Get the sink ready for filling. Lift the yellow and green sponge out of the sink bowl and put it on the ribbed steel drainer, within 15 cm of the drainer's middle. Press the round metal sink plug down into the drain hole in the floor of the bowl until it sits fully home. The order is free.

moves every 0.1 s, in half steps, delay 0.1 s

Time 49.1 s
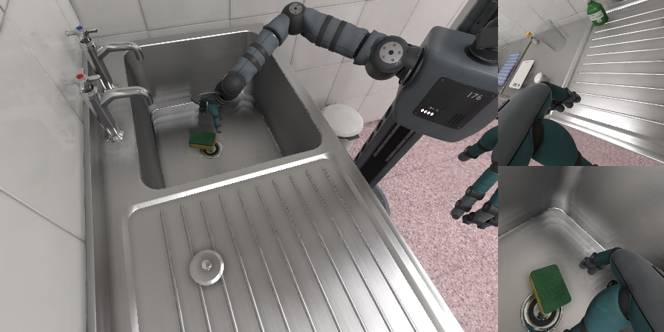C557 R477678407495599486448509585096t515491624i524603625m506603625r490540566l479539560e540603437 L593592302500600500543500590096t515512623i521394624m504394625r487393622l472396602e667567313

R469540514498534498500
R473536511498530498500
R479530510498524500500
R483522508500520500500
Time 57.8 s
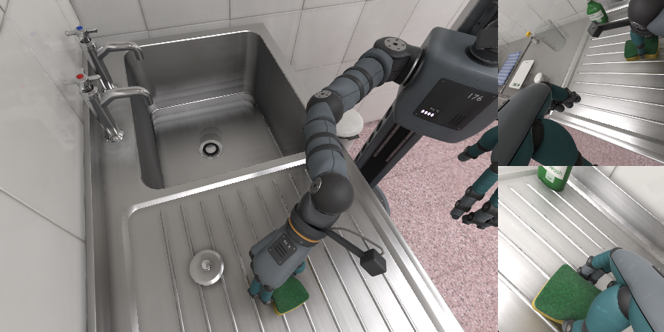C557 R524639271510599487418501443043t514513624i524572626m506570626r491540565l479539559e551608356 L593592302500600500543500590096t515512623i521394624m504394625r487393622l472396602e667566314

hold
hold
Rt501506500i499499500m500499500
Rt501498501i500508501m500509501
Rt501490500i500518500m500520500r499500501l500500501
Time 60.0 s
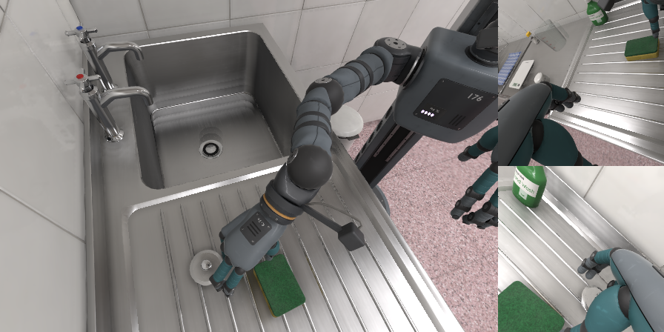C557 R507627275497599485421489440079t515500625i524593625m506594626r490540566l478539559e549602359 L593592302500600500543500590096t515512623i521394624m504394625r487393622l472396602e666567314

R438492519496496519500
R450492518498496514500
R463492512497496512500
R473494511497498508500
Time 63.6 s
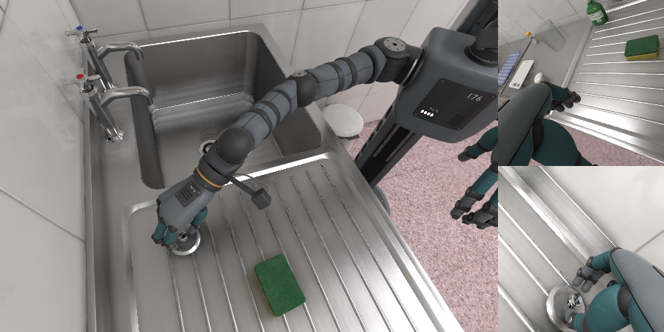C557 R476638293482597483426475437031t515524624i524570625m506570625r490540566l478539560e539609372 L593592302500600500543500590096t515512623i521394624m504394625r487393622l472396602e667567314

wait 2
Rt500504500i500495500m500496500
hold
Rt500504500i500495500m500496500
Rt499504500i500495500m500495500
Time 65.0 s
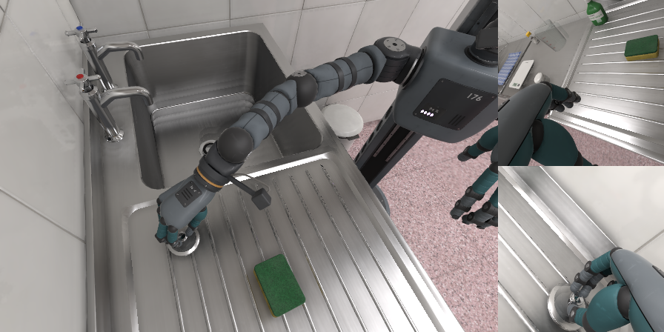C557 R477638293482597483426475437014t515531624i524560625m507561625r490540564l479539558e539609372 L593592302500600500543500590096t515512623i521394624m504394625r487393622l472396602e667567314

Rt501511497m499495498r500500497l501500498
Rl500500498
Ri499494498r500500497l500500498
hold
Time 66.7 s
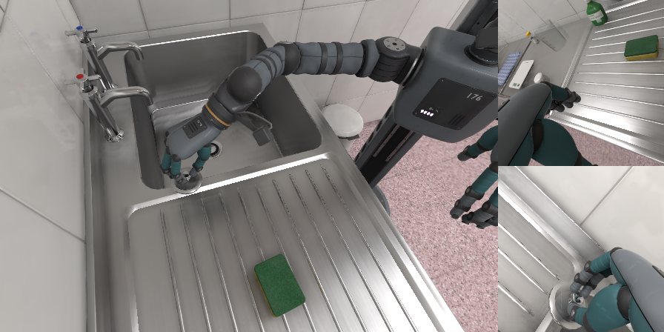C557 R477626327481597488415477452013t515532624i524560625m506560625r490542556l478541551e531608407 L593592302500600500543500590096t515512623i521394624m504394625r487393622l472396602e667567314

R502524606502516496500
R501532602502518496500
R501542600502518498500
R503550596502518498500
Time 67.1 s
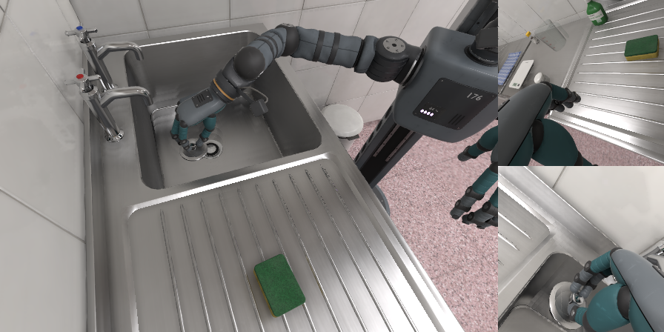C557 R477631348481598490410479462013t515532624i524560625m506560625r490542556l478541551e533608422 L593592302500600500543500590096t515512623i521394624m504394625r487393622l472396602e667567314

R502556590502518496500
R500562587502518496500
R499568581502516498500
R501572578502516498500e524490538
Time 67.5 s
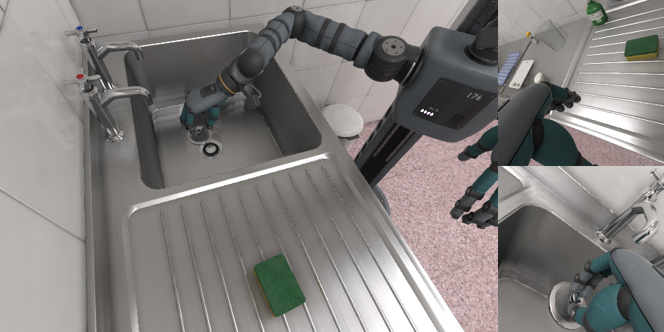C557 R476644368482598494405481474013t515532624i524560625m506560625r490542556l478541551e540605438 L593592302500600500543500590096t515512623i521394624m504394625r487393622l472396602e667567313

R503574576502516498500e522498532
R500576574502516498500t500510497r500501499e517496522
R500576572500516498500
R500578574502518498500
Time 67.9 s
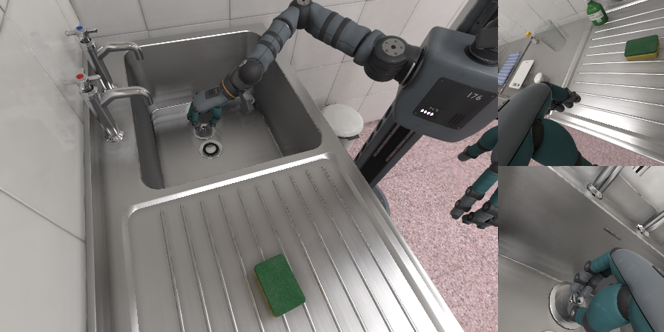C557 R476661385483599497403483486013t515532624i524560625m506560625r490542556l478541551e546603446 L593592302500600500543500590096t515512623i521394624m504394625r487393622l472396602e667567313

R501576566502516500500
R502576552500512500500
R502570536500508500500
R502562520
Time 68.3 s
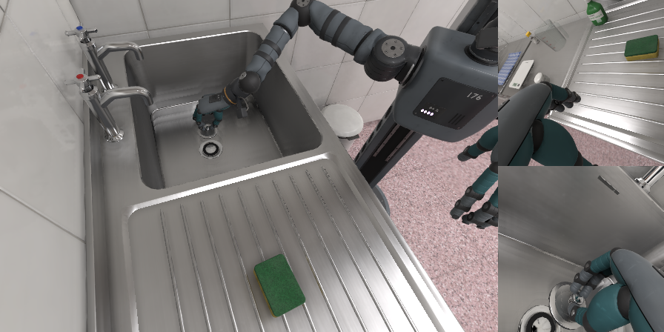C557 R476679400484599499401484497013t515532624i524559625m506560625r490543556l478541551e547603447 L593592302500600500543500590096t515512623i521394624m504394625r487393622l472396602e667567313

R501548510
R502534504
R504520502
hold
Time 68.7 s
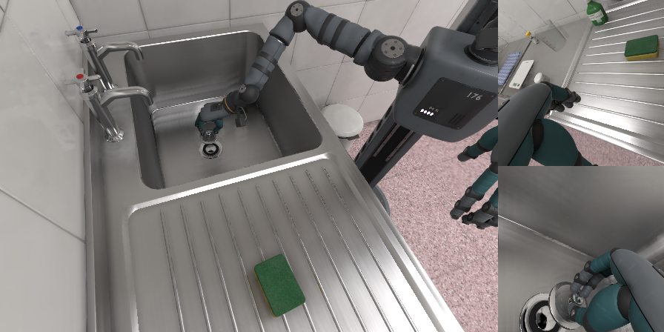C557 R476691402484599499401484498013t515532624i524559625m506560625r490543556l478541551e543606443 L593592302500600500543500590096t515512623i521394624m504394625r487393622l472396602e667567313

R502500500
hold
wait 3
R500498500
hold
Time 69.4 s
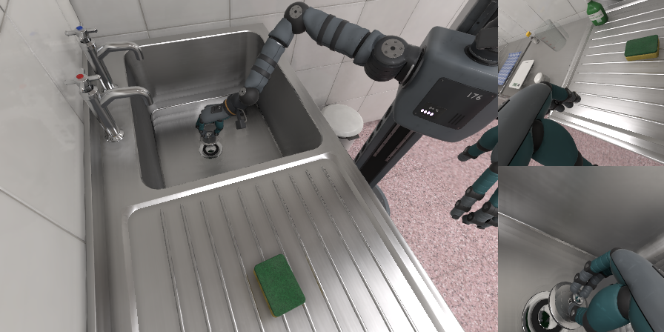C557 R476691402484599500401484498013t515532624i524559625m506560625r490543556l478541551e543606443 L593592302500600500543500590096t515512623i521394624m504394625r487393622l472396602e667567313

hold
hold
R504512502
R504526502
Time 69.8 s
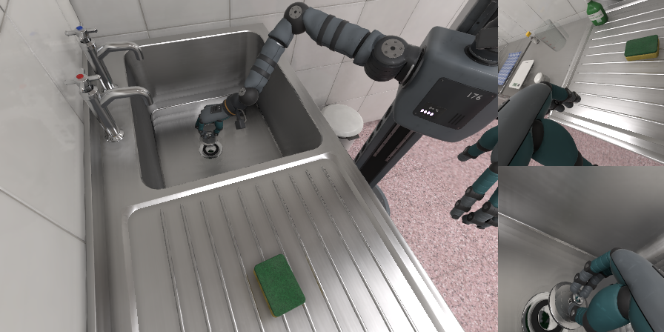C557 R475692402484599500401484499013t515532624i524559625m506560625r490543556l478541551e543606443 L593592302500600500543500590096t515512623i521394624m504394625r487393622l472396602e667567313

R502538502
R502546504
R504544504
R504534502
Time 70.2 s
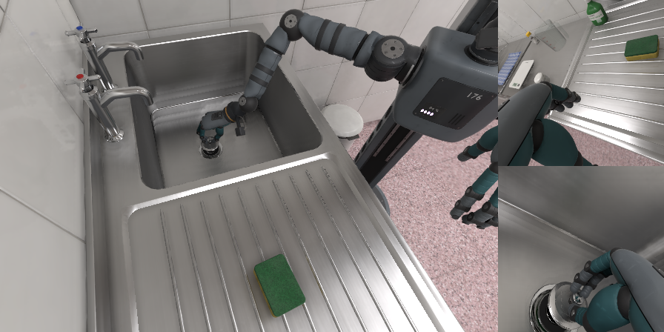C557 R476701403484599500401484498013t515532624i524559625m506560625r490543556l478541551e540608438 L593592302500600500543500590096t515512623i521394624m504394625r487393622l472396602e667567313

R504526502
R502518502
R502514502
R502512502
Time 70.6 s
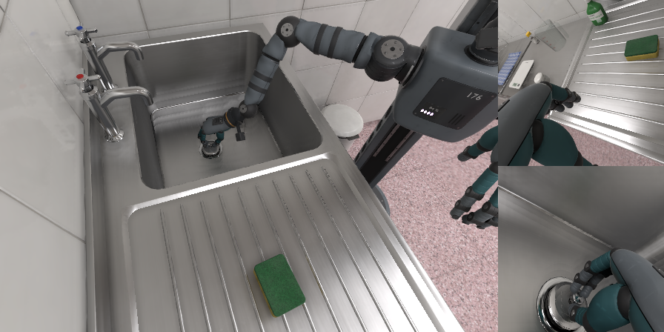C557 R476707403484599499401484498013t515532624i524559625m506560625r490543556l478541551e538611434 L593592302500600500543500590096t515512623i521394624m504394625r487393622l472396602e667567313

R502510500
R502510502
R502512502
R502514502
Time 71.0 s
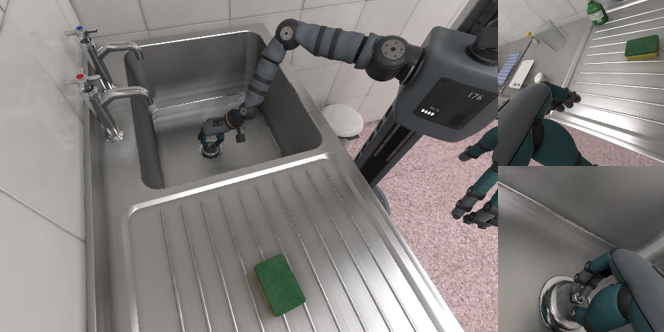C557 R476709403483599499401483499012t514532624i524559625m506560625r490543556l478541551e537612432 L593592302500600500543500590096t515512623i521394624m504394625r487393622l472396602e667567313

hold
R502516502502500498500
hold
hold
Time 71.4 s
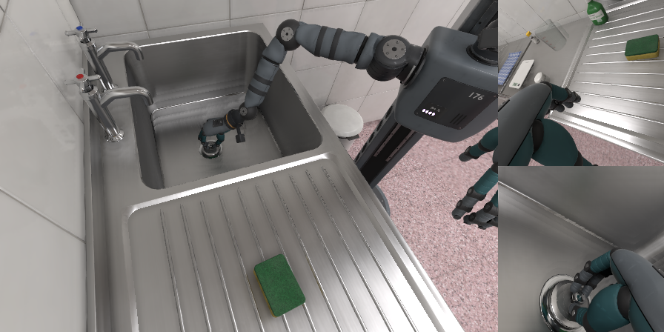C557 R476709403484599499401484499012t514533623i524559625m506561625r490543556l478541551e537612431 L593592302500600500543500590096t515512623i521394624m504394625r487393622l472396602e666567314

hold
R502510502t501505499i499497499m500497499
R502506502t501500500i500499500m500499500
R502502502t500499500i500501500m500501500
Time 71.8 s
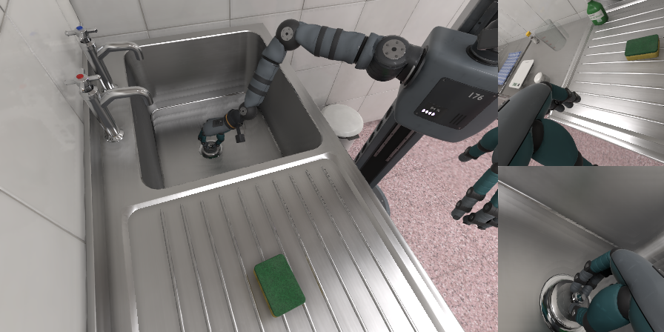C557 R476709403484599500401484499012t514533623i524560625m506561625r490543556l478541551e537612432 L593592302500600500543500590096t515512623i521394624m504394625r487393622l472396602e666567314

R502498502t500498500i500502500m500502500
R502488500t500497500i500502500m500502500
R502476500t500496500i500503500m500503500
R504462500t500491501i500510500m500508500r500500503l500500502
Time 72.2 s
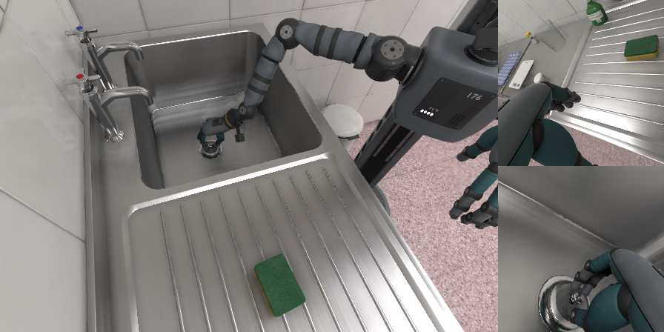C557 R476707403485599500401485499018t514530623i524562625m506563625r490543556l478541551e537612433 L592592302500600500543500590096t515512623i521394624m504394625r487393622l472396602e666567314

R504452502t500486501i500515500m500514500r500499504l500499503
R502440502t501488501i500513500m501513500r500498507l501498506
R502430502
R502420500t500497500r500500503l500500503e529480541
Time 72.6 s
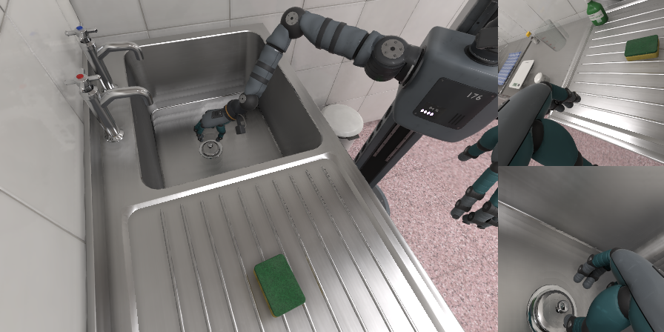C557 R476696403484599500401484499046t515517624i524577625m506578625r490541562l478540556e541607439 L593592302500600500543500590096t515512623i521394624m504394625r487393622l472396602e667567313

R502412500r500500502l500500502e528482537
R502412500t500499500r500500502e525478529
R502420502e521482522
R502434502r500500501l501500501
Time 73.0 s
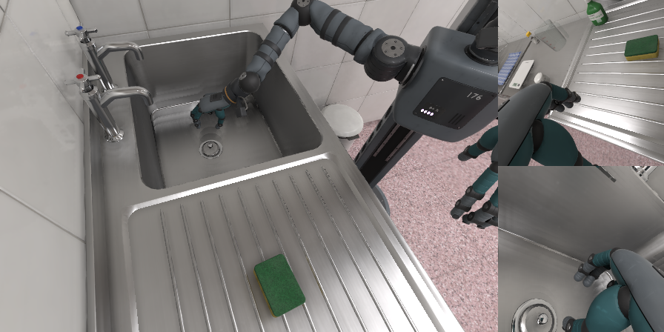C557 R476675403484599500401484499049t515515624i524579625m507579625r490541565l478539558e549602449 L593592302500600500543500590096t515512623i521394624m504394625r487393622l472396602e667567313

R502444500
R502458502
R502470502
R502484500
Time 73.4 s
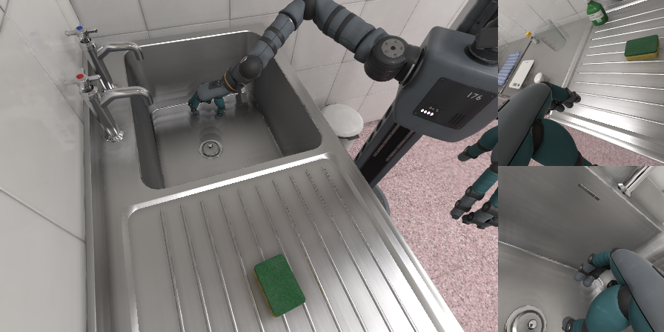C557 R476666403484599500401484499049t515515624i524579625m507579625r490541565l479539559e551600451 L593592302500600500543500590096t515512623i521394624m504394625r487393622l472396602e667567313

hold
hold
hold
hold
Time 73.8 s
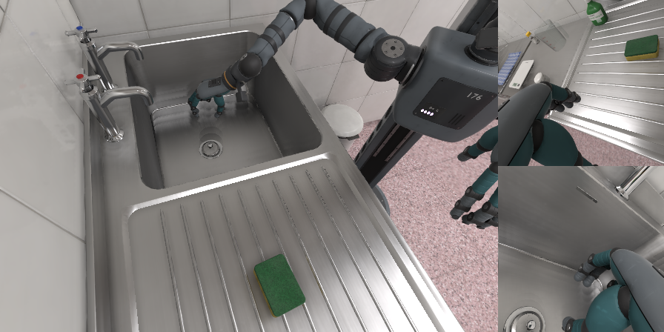C557 R476665403484599500401484499049t515515624i524579625m507579625r490541565l479539559e551599451 L593592302500600500543500590096t515512623i521394624m504394625r487393622l472396602e667567313

hold
hold
hold
hold
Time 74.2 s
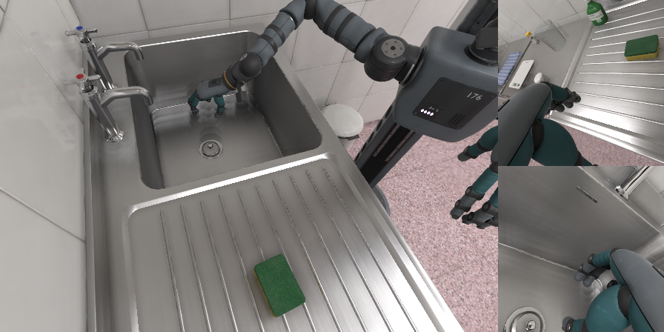C557 R476665403484599500401484499049t515515624i524579625m507579625r490541565l479539559e551599451 L593592302500600500543500590096t515512623i521394624m504394625r487393622l472396602e667567313

done
